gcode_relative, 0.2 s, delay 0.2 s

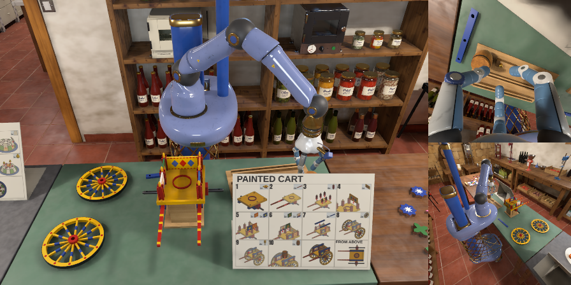R 393 422 151, 0 1 -100, -5 -100 -1, 41, tips 0 -28 147, 24 14 146, -25 14 147. Base. Camera 1283 94 937, -80 1 -60, 2 100 -2

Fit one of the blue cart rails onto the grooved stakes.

G91 G1 X-10.6 Y39.2 Z-21.2 A-0.4 B-0.4 C-0.5 S41.2
